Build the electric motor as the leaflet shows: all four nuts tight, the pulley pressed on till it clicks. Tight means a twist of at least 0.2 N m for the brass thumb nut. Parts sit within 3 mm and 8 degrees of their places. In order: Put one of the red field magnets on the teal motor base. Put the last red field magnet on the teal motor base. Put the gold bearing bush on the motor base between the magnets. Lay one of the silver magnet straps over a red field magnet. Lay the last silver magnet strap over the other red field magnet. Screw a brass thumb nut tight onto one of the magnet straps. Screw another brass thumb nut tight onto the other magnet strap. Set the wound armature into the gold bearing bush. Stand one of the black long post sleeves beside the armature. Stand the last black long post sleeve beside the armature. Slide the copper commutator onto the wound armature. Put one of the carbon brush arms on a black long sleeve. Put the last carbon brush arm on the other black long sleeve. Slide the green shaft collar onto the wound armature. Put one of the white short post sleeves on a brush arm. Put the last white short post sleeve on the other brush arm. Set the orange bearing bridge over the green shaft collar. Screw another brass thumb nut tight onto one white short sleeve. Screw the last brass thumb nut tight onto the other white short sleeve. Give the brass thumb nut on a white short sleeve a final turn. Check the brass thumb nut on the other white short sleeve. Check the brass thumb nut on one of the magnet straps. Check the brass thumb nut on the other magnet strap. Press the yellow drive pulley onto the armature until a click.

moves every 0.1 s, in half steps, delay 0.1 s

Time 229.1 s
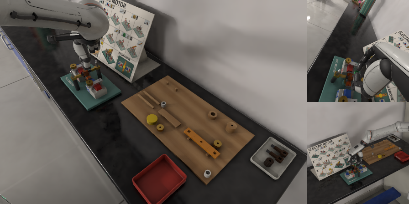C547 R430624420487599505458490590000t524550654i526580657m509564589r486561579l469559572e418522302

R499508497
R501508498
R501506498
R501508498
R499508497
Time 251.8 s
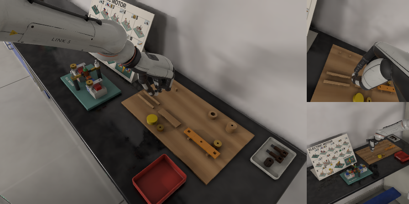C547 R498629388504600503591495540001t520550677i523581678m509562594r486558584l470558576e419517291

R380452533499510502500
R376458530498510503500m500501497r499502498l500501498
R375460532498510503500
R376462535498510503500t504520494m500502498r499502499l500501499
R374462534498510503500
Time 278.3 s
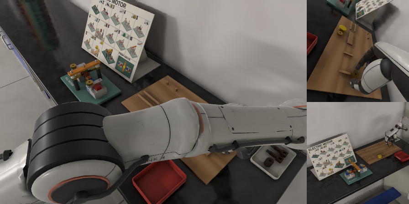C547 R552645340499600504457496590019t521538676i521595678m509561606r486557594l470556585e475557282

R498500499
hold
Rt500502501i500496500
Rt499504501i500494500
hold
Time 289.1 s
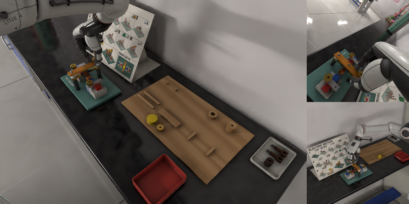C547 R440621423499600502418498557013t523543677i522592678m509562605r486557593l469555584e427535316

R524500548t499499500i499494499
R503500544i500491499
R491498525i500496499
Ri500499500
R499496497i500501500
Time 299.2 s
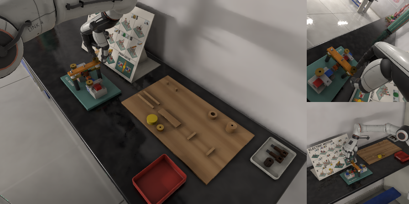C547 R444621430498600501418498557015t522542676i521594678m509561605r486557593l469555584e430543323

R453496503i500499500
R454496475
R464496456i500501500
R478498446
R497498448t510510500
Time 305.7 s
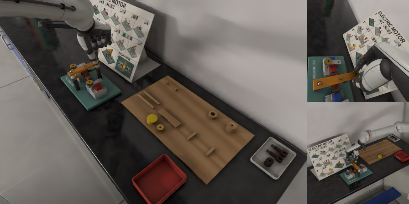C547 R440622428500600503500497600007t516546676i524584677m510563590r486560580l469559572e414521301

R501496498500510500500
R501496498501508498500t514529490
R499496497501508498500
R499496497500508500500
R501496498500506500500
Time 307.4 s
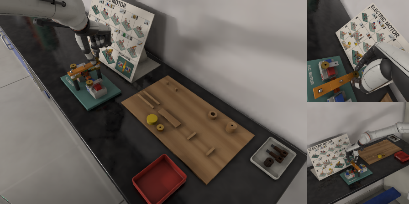C547 R440621428501600502515498599012t520543676i523587678m510564589r486561579l469559572e412520300

R505456492i499507500m500501505r500500505
R519446477500502500500t501497500m499500507r500499506l501497507
R537450457m500496508r500495507l501498504
R559466433500504500500m499498509r500497508l501498508
R574482417500506500500i499500500m500501505
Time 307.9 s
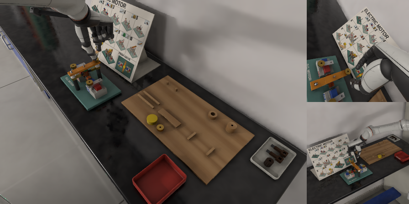C547 R445610422501600503515497599019t521538676i522595678m509561598r486557587l469556578e411517294

R586498405500508500500m500502505r500501505l501499506
R587506404500508500500m500500503r500500503
R588514402498508499500m500500503
R586516403498508499500m500500502
R587518401497508501500
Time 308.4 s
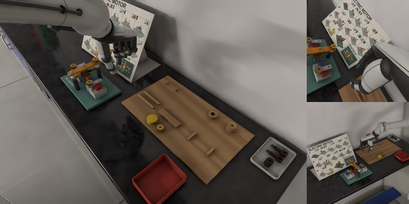C547 R469611397502600504523496597020t521538676i521595678m509562604r486557594l470555585e412512280

R587516404498508499500
R586518405498508499500
R586522405498508499500
R585530407498508499500
R579542413498506499500
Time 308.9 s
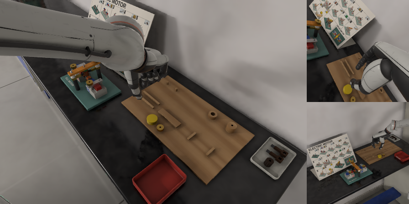C547 R492616371502600505530495595020t521538676i521595678m509562605r486557594l470555585e414511273

R563554431498504499500
R544564450498504499500
R522558473
R508546488
R501524498
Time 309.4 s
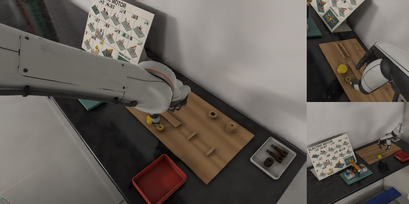C547 R505631357502600504533495594020t521538676i521595678m509562605r486557594l470555585e423513274

hold
hold
hold
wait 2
R497498501
hold
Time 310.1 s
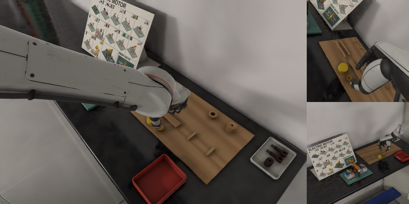C547 R505633357502600504533496594020t521538676i521595678m509562605r486557594l470555585e424514275

hold
hold
R498514499
R498530496
R498544496
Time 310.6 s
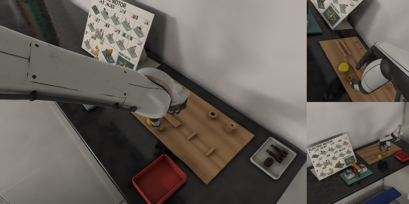C547 R505635357502600504533496594020t521538676i521595678m509562605r486557594l470555585e425514276

R499548497500502500500
R500540500
R498528499
R498512499
hold
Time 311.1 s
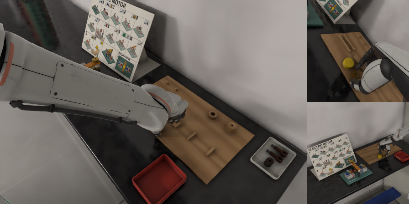C547 R505645357502600503534496594019t521538676i521595678m509562605r486557594l470555585e430517279

hold
Rt500504500i500496500
R498500499500498500500
Ri500496500
R500500500502502501500t500504500i500495500
Rt500504500
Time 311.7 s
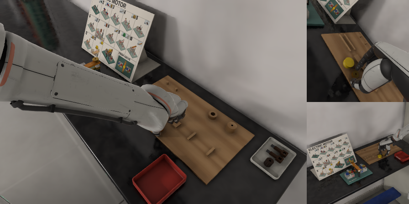C547 R505645357502600503533497594015t521540676i522592678m509562605r486557594l470555585e430517279

R498502499501500498500t500504500i500495500
Rt501505500i501495500
R498502499500500500500t500505500i500495500
Rt500501500i500499500
R500498500t501508498i501493498m499499499r500500498l500501498
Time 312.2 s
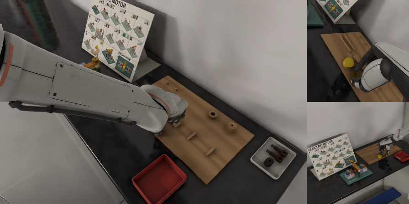C547 R505645357502600503534496594010t521543677i522586679m509562605r486557594l470555585e430517279

R497482501501496498500t501515495i502486495m500499495r500500496l501500496
R492462502501494498500t502519494i503482493r500500496l501501496
R474438512500488500500m500500495r500500496l501501496
R452428527500480500500t502519494i503482494m500500495r500500496l501501496
R431430541500470500500r500500496
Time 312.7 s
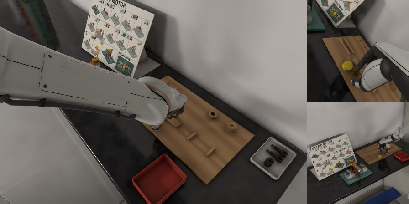C547 R502638358502600504529496596007t521545676i522584677m509562600r486557590l470556580e426515277

R415438552499464502500m500500496r500501496l500501497
R404448558499460502500t503519495m500500496r500501496l500501497
R399456559499454502500
R398460561501452503500m500500496r499501496l500501497
R397460562501450503500m500501496
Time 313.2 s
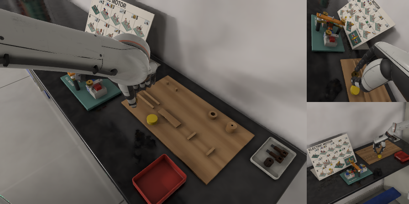C547 R480623372502600503496497600007t520545676i522585678m509562594r486558584l470558575e417512275

R397462562501448503500
R399464562501448503500m500501497r500502498l500501499
R399464562501450506500
R398464561501452506500
R398466561501456503500
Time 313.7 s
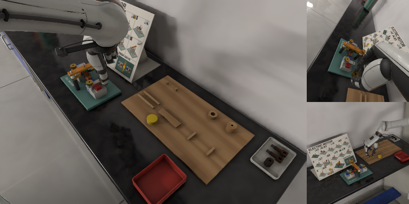C547 R452613389500600504451497587008t521545676i522585678m509564589r486560580l469559573e416514282

R397470562501458503500
R400480560501462503500
R408494555501470503500
R427518544501478503500
R450538530502484504500
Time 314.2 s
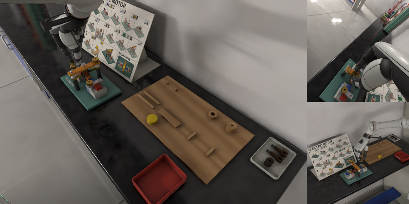C547 R425607406499600503422498563008t521545676i522585678m510564589r486560580l469559573e415518295

R474544514502492504500
R491538504
R499522497
hold
hold
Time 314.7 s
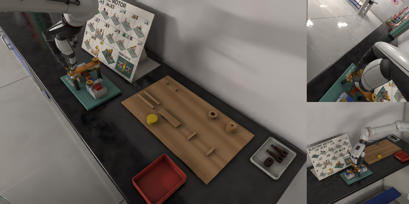C547 R418617410497600502418496557008t521545676i522585678m510564589r486560580l469559573e415521302

hold
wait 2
R502498497
R503498495
hold
hold
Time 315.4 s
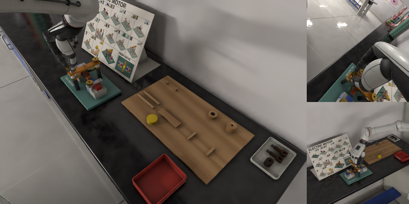C547 R418617410497600503418496557008t521545676i522585678m510564589r486560580l469559573e416521302

Rt504519494r499501499
hold
R501500498
R500502500499500502500
R500504500
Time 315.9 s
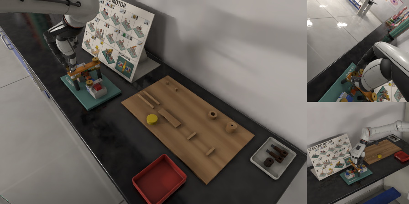C547 R418617410497600503418496557008t522546676i522585678m510564589r485561579l469559572e416521302

R501506498499500502500
R502506497
R502506497
R501506498
R499506497
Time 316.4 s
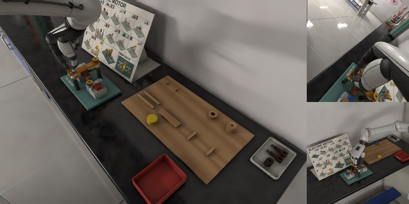C547 R419619410496600502418496557008t522546676i522585678m510564589r485561579l469559572e416522303

hold
R499500497
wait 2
Rt501510498i501491498
Rt500499500i500499500
Ri500501500
R499502494t500499500i500502500
R491504480499500497500t501499500
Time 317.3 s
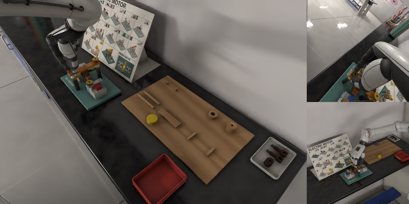C547 R418620410496600502418496557011t522543677i522586678m510564589r485561579l469559572e416522303

R486504465499498494500t500498500i499502500
R503502469500498496500i499502499
R526500488i500503500m500499506r500500504l501498503
R538500515i500503500r500498505l500498504
R537498538
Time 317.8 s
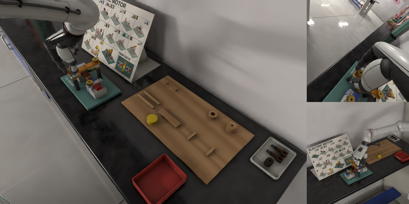C547 R420621405498600502418497557016t522541677i522593679m510563592r485560581l469558574e415520300

R523498553m500500503r500499503l500499502
R499500547i500491498m500500503r500500503l501500502
R471498527r500500503l501500502
R456496503i500499500m499500503r500501504l501501504
R454494475m499500503r500500503l500500502
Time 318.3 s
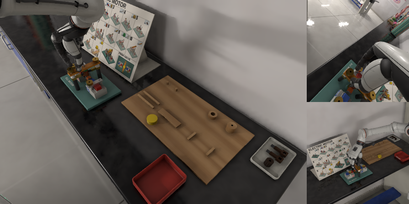C547 R420621416499600501418498557016t522539677i522591678m510562597r486559587l469557578e418526308

R461496456m499500503r500500503l500500502
R479498447t506508499m500500503r500499502l500499502
R500500448t508513499m500500503r500499502
R528500471t504509499m500500503
R546500494t500501500m500500503r500499502l501500501
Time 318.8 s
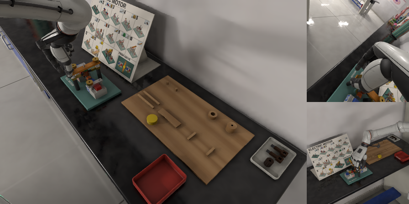C547 R415621405499600503418498557013t522543677i522592678m509562601r486558591l469557582e414519299

R546500520t499498500m500500503l501500502
R536498540m500500503r500499502
R523498550l501499501
R500498545i499491498l501499501
R469496526i500496499
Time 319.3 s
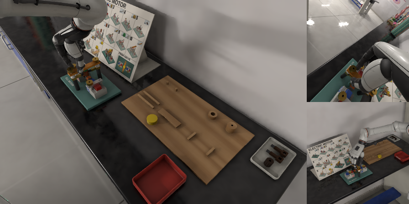C547 R423621413498600501418498556014t522542677i522592678m509561605r486557593l470556584e418524306

R453496503i500499500
R454496475i500501500
R461496456
R479498447t506508499
R501500451t509512499
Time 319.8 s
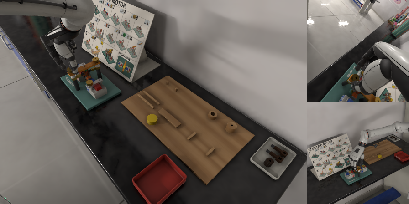C547 R415621410499600502418498557022t517533678i522591678m509562605r486557594l470555585e415522303

R528500471
R545500493t500501500
R546498520t499498500
R536498540
R523498550i499494499
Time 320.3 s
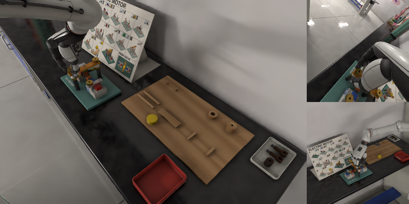C547 R421621408498600502417497556017t522543677i522599679m509562605r486557594l470555585e416521301

R498500544t499499500i500491499
R469496526i500497499
R454496502
R454496475i500501500
R461498456t501504499
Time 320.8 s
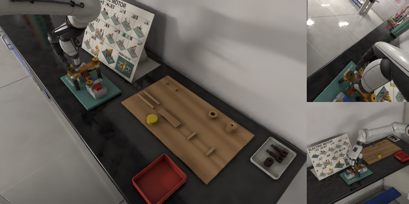C547 R417621415499600501418499557019t519536677i522590677m509562605r486557594l470555585e417525307

R481498448t506508499
R500498448t510512499
R528498471t505509499
R545500493t501501500
R546500520t499498500
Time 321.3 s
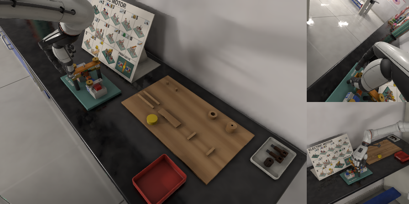C547 R418621405499600503418498557011t523544676i522591678m509562605r486557594l470555585e414519299

R537500538t498497500
R523500550i499494499
R503500544i500491498
R490496527i500496499
Ri500499500
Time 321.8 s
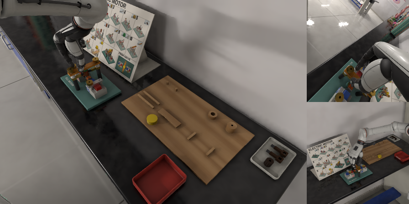C547 R423621415498600501418498556014t522541676i522591678m509562605r486557594l470555585e419526308

Ri500501500
hold
R498498499
R481498497
R460496491
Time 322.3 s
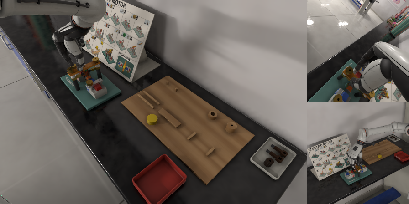C547 R422621416499600502418498557014t522541676i522591678m509562605r486557594l470555585e418526308

R457496475
R463498458t501502500
R480500445t507507500
R498500447499502502500t510511499
R528498471t505509499
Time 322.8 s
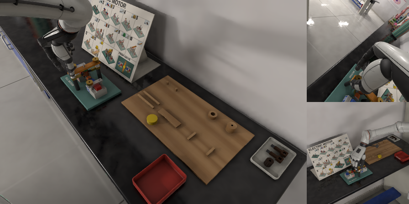C547 R414621407499600502418498557016t520539677i522591678m509562605r486557594l470555585e414521301

R548498492t501501500
R548500518t499499500
R537500538t498498500
R523500550i499494499
R500500545i499491499
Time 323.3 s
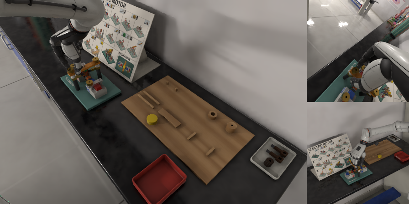C547 R423621411499600502418498557016t522542676i521597679m509562605r486557594l470555585e417523303

R471496527
R454496502i500499500
R454496475
R461498456i500501500
R480498445t508505500
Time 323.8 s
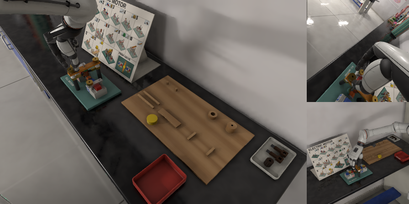C547 R416621413500600502418499557021t513534677i522591678m509562605r486557594l470555585e415523306

R500500448t511511499
R528500471t506508499
R546500494t501501500
R546500520t498499500
R536498540
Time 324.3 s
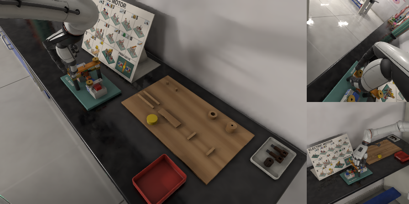C547 R420621405498600502418497557014t524543676i522595679m509562605r486557594l470555585e415520299

R523498550t498499500i499494499
R500500545i500491498
R471498524i500496499
R454496502i500499500
R454494475i500501500
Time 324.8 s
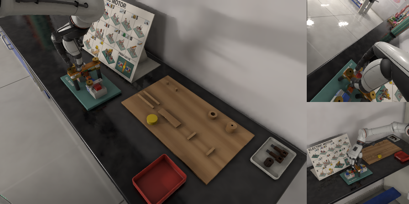C547 R420621416499600501418498557015t521540677i522590678m509562605r486557594l470555585e418526308

R463496458
R479498447t506507499
R499500450t509512499
R527500469t505509499
R548500492t501501500
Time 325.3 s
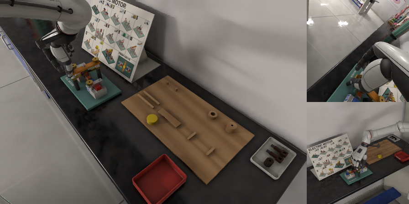C547 R415621405499600502418498557013t522543676i522591678m509562605r486557594l470555585e413519299

R549498519t499498500
R536498540
R521498549i499493499
R500500545t499499500i500491498
R471498527i500496499
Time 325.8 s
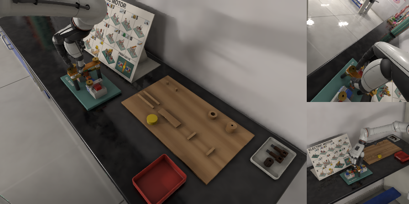C547 R423621413498600501418498557014t522542676i521593678m509562605r486557594l470555585e418524306

R454496502i500499500
R452494474
R461496456i500501501
R479500447t506507499
R501500451t509512499
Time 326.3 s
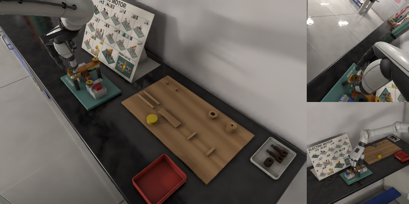C547 R415621410499600502418499557023t517533677i522592678m509562605r486557594l470555585e414522303

R528498471t505509499
R548498492t501501500
R548500518t499498500
R537500538
R523500550t498499500i499493498
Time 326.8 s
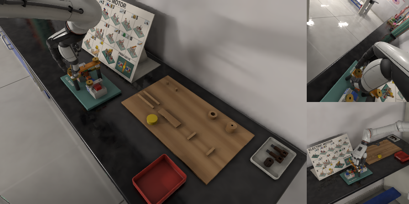C547 R421621408498600502418497557017t523542676i522599680m509562605r486557594l470555585e416521301

R503498544i500490498
R491496525
Ri500499500
Ri499501500
R501498498
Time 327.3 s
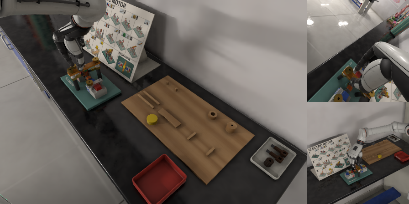C547 R422621416499600501418498557013t521542676i522590678m509562605r486557594l470555585e418526308

R498498499
R478498498i500501500
R459498493
R454498475
R461498456
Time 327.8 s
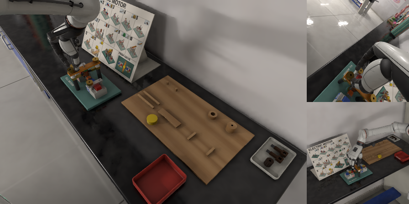C547 R417621415499600502418499557017t517538677i522591678m509562605r486557594l470555585e416525307

R480498445t509505500
R500500448t512511499
R528500471t507509499
R548500492t501502500
R546500520t498499500
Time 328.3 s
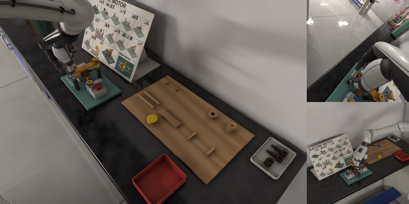C547 R418621405499600502418498557012t524543676i522591678m509562605r486557594l470555585e414519298

R536498540
R523498550i499494499
R498498544i500491498
R469496526i500496499
R454498502i500499500
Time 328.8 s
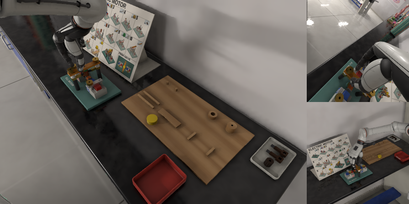C547 R422621416498600501418498557013t522542676i521591678m509562605r486557594l470555585e418525308

R455496474
R462498455t501501500i500501500
R479500444t508505500
R499500450t511511499
R528498471t505508499
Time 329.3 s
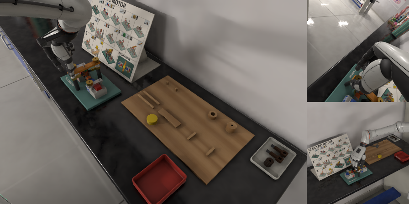C547 R414621407499600502418498557016t521539677i522591678m509562605r486557594l470555585e414520301

R548500492t500502500
R548500518t498499500
R538498541
R522498552i499494499
R500500545i500491499
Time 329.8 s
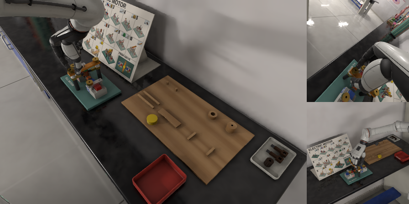C547 R423621411499600502418498557016t522542676i521596678m509562605r486557594l470555585e417523303

R471498524i500496500
R454496502i500499500
R454494475i500501500
R461498456
R479500447t508506500
